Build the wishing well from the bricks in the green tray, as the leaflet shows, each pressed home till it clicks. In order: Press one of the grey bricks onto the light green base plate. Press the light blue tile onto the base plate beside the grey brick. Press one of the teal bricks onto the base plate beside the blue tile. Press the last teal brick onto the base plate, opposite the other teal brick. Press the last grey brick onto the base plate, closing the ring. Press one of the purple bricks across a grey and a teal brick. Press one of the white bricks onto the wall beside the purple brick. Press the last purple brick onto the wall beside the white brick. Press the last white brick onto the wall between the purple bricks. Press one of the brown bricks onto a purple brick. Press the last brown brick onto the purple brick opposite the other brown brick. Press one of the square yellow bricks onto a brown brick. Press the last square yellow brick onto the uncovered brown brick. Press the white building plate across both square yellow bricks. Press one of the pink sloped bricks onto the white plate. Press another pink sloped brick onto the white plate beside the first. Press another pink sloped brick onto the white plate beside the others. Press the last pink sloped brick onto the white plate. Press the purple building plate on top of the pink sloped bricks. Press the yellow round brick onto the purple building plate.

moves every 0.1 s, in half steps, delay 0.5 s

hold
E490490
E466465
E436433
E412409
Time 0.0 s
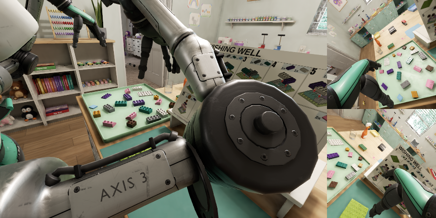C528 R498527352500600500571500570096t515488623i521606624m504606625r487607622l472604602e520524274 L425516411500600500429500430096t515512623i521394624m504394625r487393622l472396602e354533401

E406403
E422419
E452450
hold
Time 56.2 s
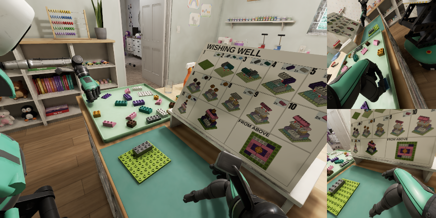C528 R529581303451572550571500570096t515488623i521606624m504606625r487607622l472604602e492532191 L404591427501600499425501566000t517462607i520448609m507456574r490459566l479461560e329538388

L534482463500480500500m500500497r500500497l500500498
L544492453500476500500m500500497r500499497l500500498
L549498446499474498500m500500497
L551500448499472498500l500499499
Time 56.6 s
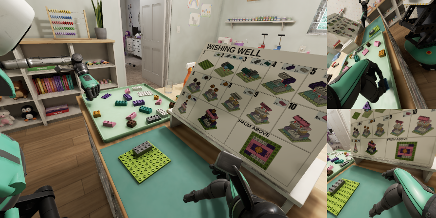C528 R529581303451572549571500570096t515488623i521606624m504606625r487607622l472604602e492532191 L405587426501600499424501566000t517461606i520449608m507456570r490459562l479461556e328537388

L551500448500472500500r500499499l500499499
L551498448500472500500
L552498447499472498500l500499499
L552500447499472498500
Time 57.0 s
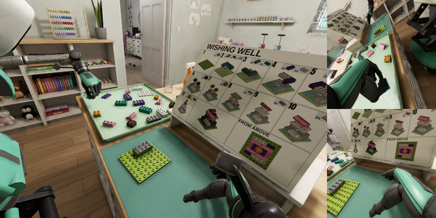C528 R529581303451572550571500570096t515488623i521606624m504606625r487607622l472604602e492532191 L413584418501600500416501554000t517461606i520449608m507456567r490459559l479460554e326533386

L551500448502472499500
L551498448502472499500m500499499
L551498448499472498500
L549498449499472498500
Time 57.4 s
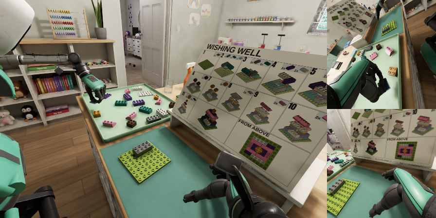C528 R529581303451572549571500570096t515488623i521606624m504606625r487607622l472604602e492532191 L424584407500600500406501535000t517461606i520449608m507456565r490458558l479459553e326533385

L549498449500472500500
L549498446500472500500
L551500445500472500500e563560529
L552500447500472500500
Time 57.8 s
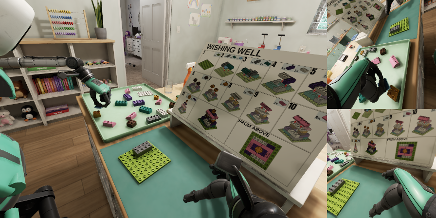C528 R529581303451572549571500570096t515488623i521606624m504606625r487607622l472604602e492532191 L433584397501600500402501518000t517461606i520449608m507456565r490458558l479459552e327536387

L553498448500472500500
L552498449500470500500
L551498448500470500500
L549498446502472499500
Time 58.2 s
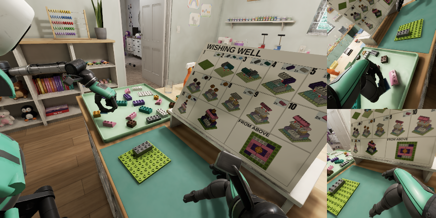C528 R529581303451572549571500570096t515488623i521606624m504606625r487607622l472604602e492532191 L445584384501600499400501494000t517460606i520449608m507455564r490458558l479459552e340550394

L549498446502472499500
L551498445500472500500
L552500447501474502500
L551500448501474502500
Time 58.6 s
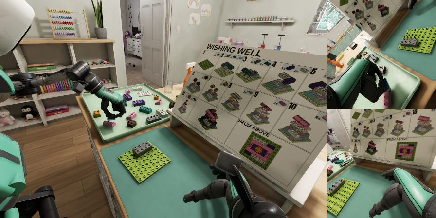C528 R529581303451572549571500570096t515488623i521606624m504606625r487607622l472604602e492532191 L455584375501600499403500476000t517460606i520449608m507455564r490458558l479459552e354560398

L549498446500472500500e603498476
L549498446500472500500e598474479
L551500448500476500500e589458481
L551508448500484500500e576454481
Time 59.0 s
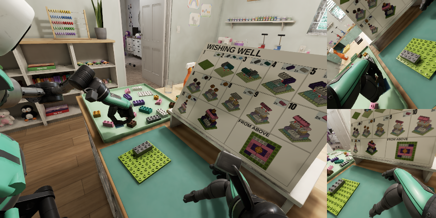C528 R529581303451572549571500570096t515488623i521606624m504606625r487607622l472604602e492532191 L466583363501600500410501456000t517460606i520449608m507455564r490458558l479459552e378568398

L547512450500492500500e564456481
L541514458e549462482
L534512466e539468485
L526510472e529470488
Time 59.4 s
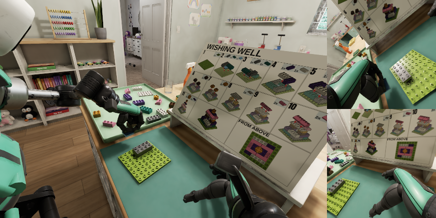C528 R529581303451572549571500570096t515488623i521606624m504606625r487607622l472604602e492532191 L478583350500600500423500437000t517460606i520449608m507455564r490458558l479459552e406565391

L521508478e521470491
L513504485e513474495
L507502492e509484498
Le503492500
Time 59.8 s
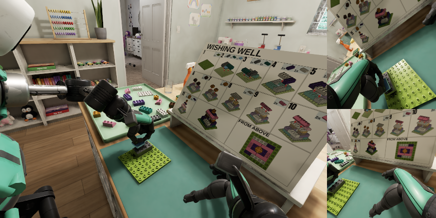C528 R529581303451572549571500570096t515488623i521606624m504606625r487607622l472604602e492532191 L487586341500600500426500432000t517460606i520449608m507455564r490458557l479459552e415558388

hold
hold
hold
L500500500
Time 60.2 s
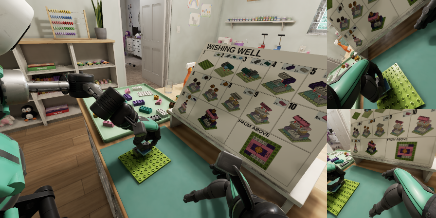C528 R529581303451572550571500570096t515488623i521606624m504606625r487607622l472604602e492532191 L492588336500600500426500432000t517460606i520449608m507455564r490458557l479459552e421551386

L502502499503502500500e504484502
L500502497504504502500e504476502
L500500497506506501500e504476502
L499500496507508502500e504484499
L499504496507508502500e505492496
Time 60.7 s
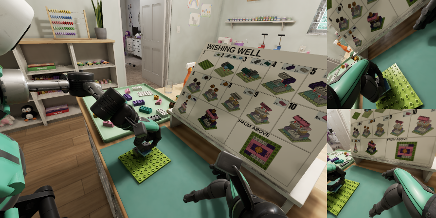C528 R529581303451572550571500570096t515488623i521606624m504606625r487607622l472604602e492532191 L492588336500600500426500433000t517460606i520449608m507455564r490458558l479459552e421551386

L500510497506506501500
L499516498503504500500
L499518498
L500516500
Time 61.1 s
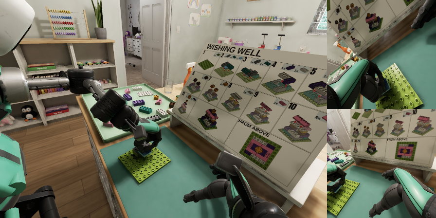C528 R529581303451572550571500570096t515488623i521606624m504606625r487607622l472604602e492532191 L493588336500600503424502435000t517460606i520449608m507455564r490458558l479459552e422547386

L500512500
L498508501
hold
hold
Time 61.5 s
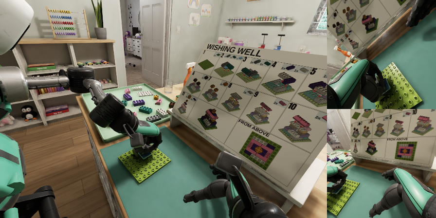C528 R529581303451572550571500570096t515488623i521606624m504606625r487607622l472604602e492532191 L493590335499600507421503438000t517460606i520449608m507455564r490458557l479459552e422546386

hold
hold
L498500501
L497500502
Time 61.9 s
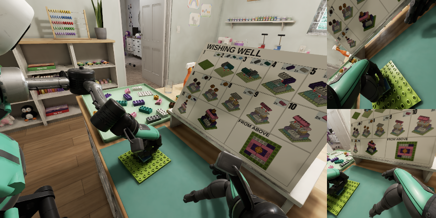C528 R529581303451572549571500570096t515488623i521606624m504606625r487607622l472604602e492532191 L492593335499600507421503438000t517460606i520449608m507455564r490458558l479459552e422548386

L497500502
hold
L500502500
L500504500
L498504501
L498504501
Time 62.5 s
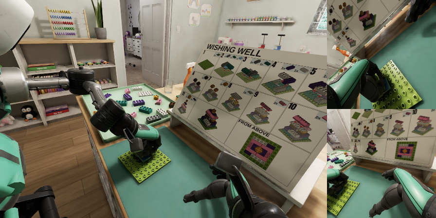C528 R529581303451572550571500570096t515488623i521606624m504606625r487607622l472604602e492532191 L492594336499600507421503438000t517460606i520449608m507455564r490458557l479459552e422548386

L499504498
L499504498
L500504500i501504498
L500504500
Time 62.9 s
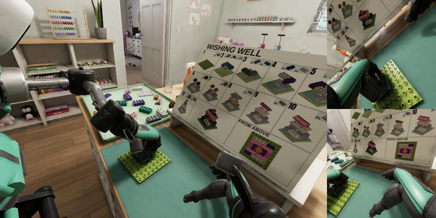C528 R529581303451572550571500570096t515488623i521606624m504606625r487607622l472604602e492532191 L492594336499600507421503438000t517460606i520449608m507455564r490458558l479459552e421548386

L500498500
hold
hold
Lt501496498
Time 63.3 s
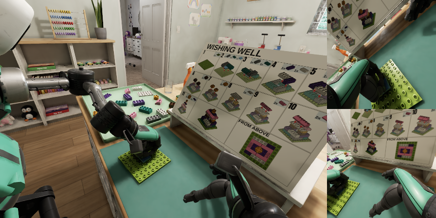C528 R529581303451572549571500570096t515488623i521606624m504606625r487607622l472604602e492532191 L492595336499600507421503438000t517460606i520449608m507455564r490458558l479459552e421549386

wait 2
L499500498
L499506498
L499510498
L500514500
L500514500501502502500
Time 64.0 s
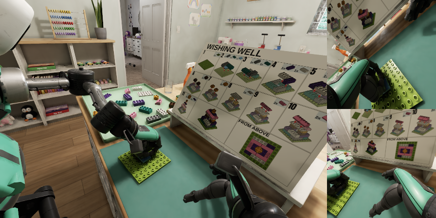C528 R529581303451572549571500570096t515488623i521606624m504606625r487607622l472604602e492532191 L492595336499600507421503438000t517460606i520450608m507455564r490458558l479459552e421549386

hold
L500510500501500502500
hold
L498512501
hold
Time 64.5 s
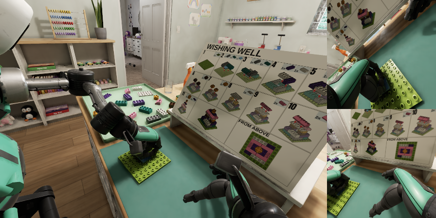C528 R528581303451572550571500570096t515488623i521606624m504606625r487607622l472604602e492532191 L492596336499600507421503438000t517460605i520449608m507455564r490458558l479459552e421549386

hold
hold
hold
hold
L499512498
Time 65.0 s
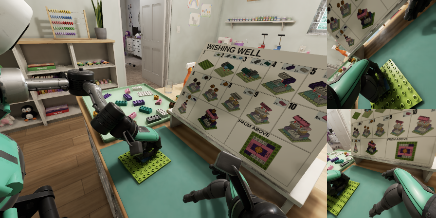C528 R528581303451572550571500570096t515488623i521606624m504606625r487607622l472604602e492532191 L492596336499600507421503439000t517460605i520449608m507455564r490458558l479459552e421549386

L499514498503500498500
L499516498506500495500
L497518500508500494500
L497518500508500494500
L500518500508500494500
L500518500508500497500
hold
L498518501503500500500
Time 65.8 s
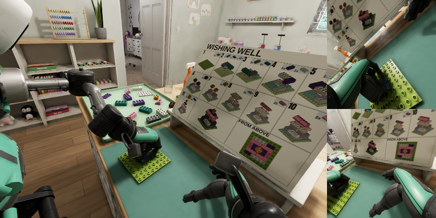C528 R528581303451572550571500570096t515488623i521606624m504606625r487607622l472604602e492532191 L492596336503599510421509439000t517460605i520449607m507455564r490458558l479459552e421549386

hold
hold
hold
hold
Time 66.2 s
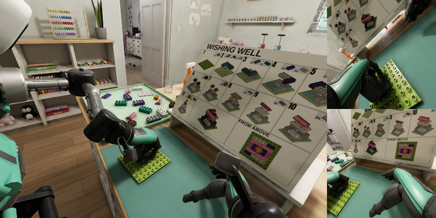C528 R528581303451572550571500570096t515488623i521606624m504606625r487607622l472604602e492532191 L492596336506599514422514439000t517460605i520449608m507455564r490458557l479459552e422549385

hold
L500506500
L500510500t501499500i499502499m500501503r500500502l500500501
Lt501502501i499497500m500501507l500501503
L498508501t501503501i499494500m500501508r500502507l501502506
L500506503498500501500t501504501i499494500m500502505r500501504l500502506
L500502503497500502500m499500504
L498500501498500504500t501504501r500500502
L500496500497500505500t501504502l500500501
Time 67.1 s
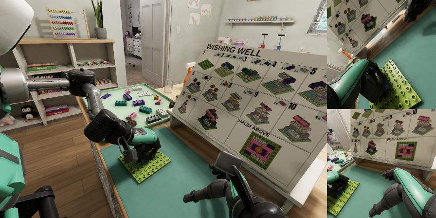C528 R528581303451572550571500570096t515488623i521606624m504606625r487607622l472604602e492532191 L492596336506599514422514439000t517460605i520449608m507456566r490458558l479459553e422549385

L500492500497500505500t500504502m500500501r500500502
L500490500495500504500r500501502
L500488500495500504500
L500488500497500505500
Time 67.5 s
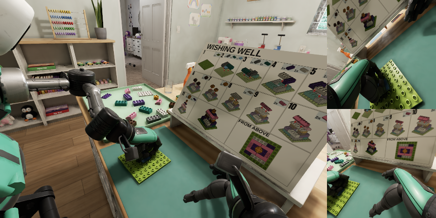C528 R529581303451572549571500570096t515488623i521606624m504606625r487607622l472604602e492532191 L492596336504599512421511439000t518462605i519443608m506457574r490459563l479461559e422549386

L501492502498500504500
L500496500t500499500
hold
Lt500498499
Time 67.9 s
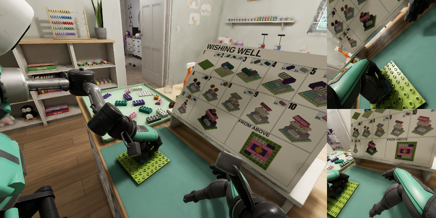C528 R529581303451572550571500570096t515488623i521606624m504606625r487607622l472604602e492532191 L492594336501600509421507439001t518465607i519442608m506457574r490460566l479461560e421549386

Lt499498499
Lt499498499
L500500500
L501504502497500502500
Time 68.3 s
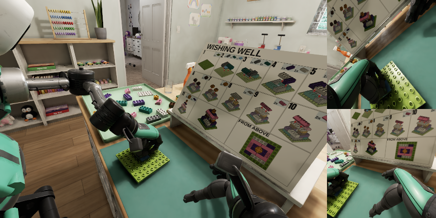C528 R529581303451572550571500570096t515488623i521606624m504606625r487607622l472604602e492532191 L492593336499600508421504439001t518465607i519442608m506457574r490460566l479461560e422549386

L502506503494500505500
L502506503492500506500t500499499
L501506502493500508500
L501506502493500508500
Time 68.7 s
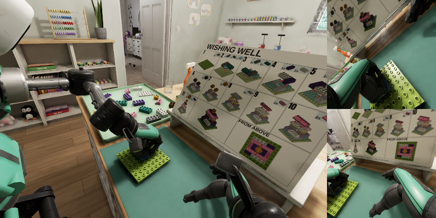C528 R529581303451572550571500570096t515488623i521606624m504606625r487607622l472604602e492532191 L492593336499600508421504439000t517464607i519442608m506457574r490460566l479461560e422549386

L501508502492500506500
L501508502492500506500
L501508502493500508500i500500501
hold
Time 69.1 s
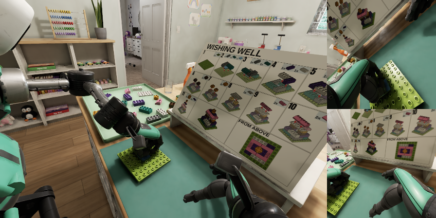C528 R529581303451572550571500570096t515488623i521606624m504606625r487607622l472604602e492532191 L492594337495600504421498439000t517463606i519442608m506457574r490460566l479461560e421550386

Lt500499500
L500500500500500500500
L500500500502500499500i499499503
hold
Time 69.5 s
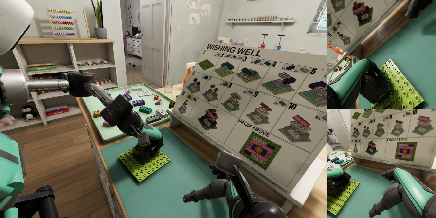C528 R528581303451572550571500570096t515488623i521606624m504606625r487607622l472604602e492532191 L493595337490600498421491439000t518463606i519443607m506457574r490460566l479461560e420551386

Li499498503
Lt500498500
hold
Li499497503
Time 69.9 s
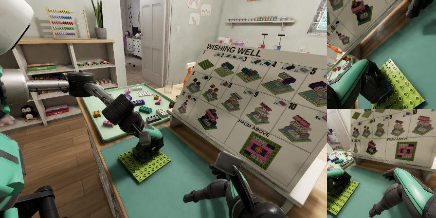C528 R529581303451572549571500570096t515488623i521606624m504606625r487607622l472604602e492532191 L493596337490600498421491439000t518464606i519444607m506457574r490460566l479461560e420551386

L500506500501500502500
L500508500
L500508500
L500508500t500498499i499496503
L500510500
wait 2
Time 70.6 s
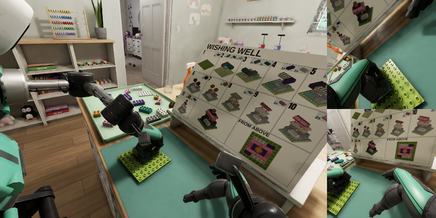C528 R528581303451572550571500570096t515488623i521606624m504606625r487607622l472604602e492532191 L493596337491600499421492439000t517464607i519444607m506457574r490460566l479461560e420551386

Li499496504
hold
Li498495504
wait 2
L500510500t500502499i498490504
L499514498501500502500t500506501i497486504
L498516497503500500500t500507501i497485504
L496516498503500500500t500507502i497485505
L496516498503500500500t500508502i497485505
L496518498503500498500t500509503i496485506
L498518497t500510503i496484506
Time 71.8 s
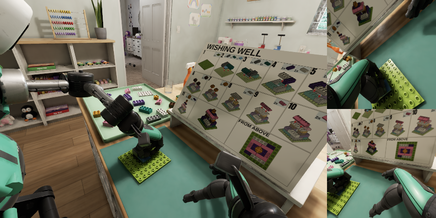C528 R528581303451572550571500570096t515488623i521606624m504606625r487607622l472604602e492532191 L493596337491600499421492439000t517464606i519444607m506457574r490460566l479461560e420551386

L498518497501500502500i496484507
Lt501511503i496483507r500499499
Lt501512504i496482508
Lt501512504i496481508
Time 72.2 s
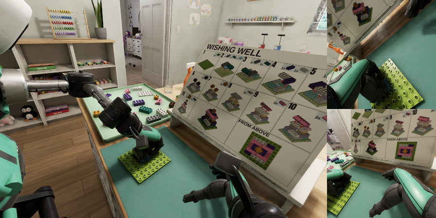C528 R528581303451572550571500570096t515488623i521606624m504606625r487607622l472604602e492532191 L492596336493600501421494439001t517465604i518440605m506457575r490460566l479461560e420552386

Lt501510504
Li496483507
Lt500506502r500501500
Lt500504501i496483507
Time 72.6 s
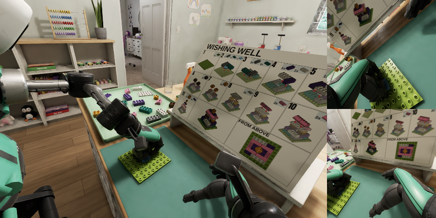C528 R528581303451572550571500570096t515488623i521606624m504606625r487607622l472604602e492532191 L492596336494600501421496439003t517466604i518439605m506457575r490460566l479461560e420552386

Lt500503501
Lt500502500
Li496483508
Lt500502501
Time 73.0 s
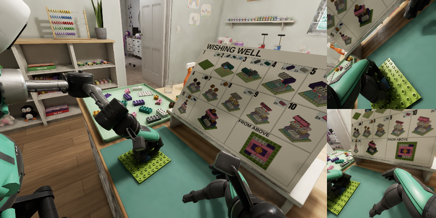C528 R528581303451572550571500570096t515488623i521606624m504606625r487607622l472604602e492532191 L492596336494600501421496439011t518473605i518436607m506457575r490459566l479461560e420552386

Li496484508
Lt500502501
hold
hold
Li496485508
hold
hold
Lt499502501
hold
hold
hold
Li497485508
Li497486508
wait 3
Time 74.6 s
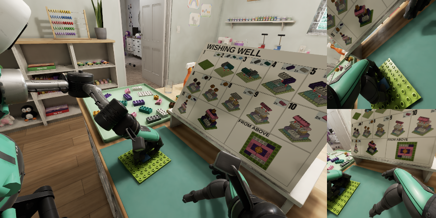C528 R528581302451572550571500570096t515488623i521606624m504606625r487607622l472604602e492532191 L492596336495600502421497439015t517476605i518437607m506457574r490460566l479461560e420552386

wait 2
L500520503t498511502i495475506
L497518500t497515502i495469504
L496516498501500502500t498515502i495468503
L493518498i496473501
L492518496502498503500t502505499i498491500
L493514498t503496499i499497501
L494514499501500502500t503494498i501508500
Lt503490499i502516500m500500499l500500499
Lt501484497i503524496m500500497r500500497l501500497
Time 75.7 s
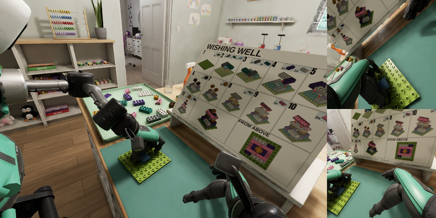C528 R528581302451572550571500570096t515488623i521606624m504606625r487607622l472604602e492532191 L491595335496600502421498439037t513488608i515414609m506457575r490460566l479461560e421551386

Lt501480495i504528492
Lt501481495i504525493m500500497r500500497
Lt501482495i504524492m500500497r500500497l501500497
Lt501483495m500500497
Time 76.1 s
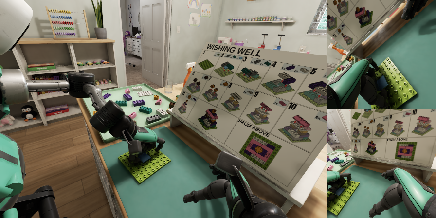C528 R528581303451572550571500570096t515488623i521606624m504606625r487607622l472604602e492532191 L490596334496600504421499439037t516486607i514412609m506457575r490460566l479461560e421552386

L500502500500500500500t500490498i502515497m500500499r500500499l500500499
L496506498t500498500i500503500m500500501r500500501l500500501
L493508498500500503500t500501500i500499501m500500502r500500502
L493506498t500502501i500498503l500500502
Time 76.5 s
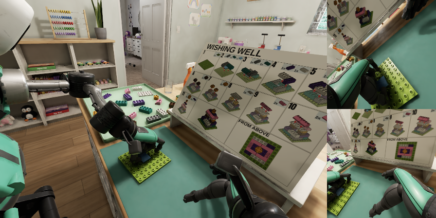C528 R529581303451572550571500570096t515488623i521606624m504606625r487607622l472604602e492532191 L491596334496600504421499439032t516483607i515415609m506457571r490460563l479461557e421551386

L493502498t499503501i499498504l500500501
L496500498t499503501
L497496500i500500503
L497492500
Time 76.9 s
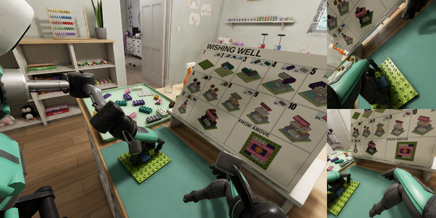C528 R529581303451572550571500570096t515488623i521606624m504606625r487607622l472604602e492532191 L490596334496600504421500439032t516482607i515414609m506457570r490460562l479461555e421552386

L497490500
L500492500
Lt500502502i500503499m500500501r500500501l500500501
Li500505498m500500502r500500502l500500502
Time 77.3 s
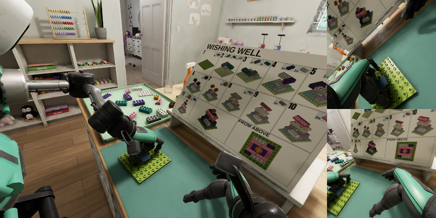C528 R529581303451572550571500570096t515488623i521606624m504606625r487607622l472604602e492532191 L490595334496600504421499439036t516485608i514412612m506457571r490460563l479461557e421551386

Lt500501501i501506497m500500503
L499498498r500500502l500500502
L499490498i500502500r500499501
L500478500e501482502
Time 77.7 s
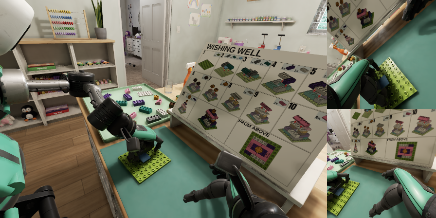C528 R529581303451572550571500570096t515488623i521606624m504606625r487607622l472604602e492532191 L489593334495600504421498439036t515486609i515412614m506457571r490460563l479461557e421551386

L500462503i500501500e504462505
L499452511500498500500i500501500r500500501e497452510
L496456534499494498500e484466518
L494466558499490498500e468480527
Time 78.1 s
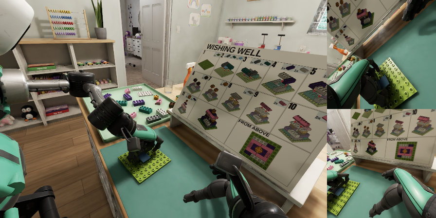C528 R529581303451572550571500570096t515488623i521606624m504606625r487607622l472604602e492532191 L489593334495600504421498439035t515487610i515418611m506457574r490460565l479461559e421551386

L490484579499486498500
L491492589499486498500
L490498591499484498500
L490498591502484499500
